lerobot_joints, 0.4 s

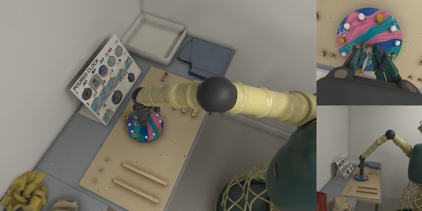R joints 125 -17 -23 98 45 -41 159, 776 -276 85, -1 -1 -100, 29 96 -1, 29. Torso joints 669. Base. Camera 616 369 1336, 7 -51 -86, -99 -11 -1
{"j1.pos": 125.4, "j2.pos": -16.7, "j3.pos": -23.2, "j4.pos": 97.6, "j5.pos": 45.1, "j6.pos": -41.4, "j7.pos": 158.7, "grip.pos": 26, "t1.pos": 668.9, "forward.pos": 0.0, "left.pos": 0.0, "turn_left.pos": 0.0}

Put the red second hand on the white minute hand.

{"j1.pos": 128.6, "j2.pos": -14.9, "j3.pos": -23.8, "j4.pos": 98.6, "j5.pos": 42.1, "j6.pos": -42.9, "j7.pos": 153.3, "grip.pos": 26, "t1.pos": 669.0, "forward.pos": 0.0, "left.pos": 0.0, "turn_left.pos": 0.0}
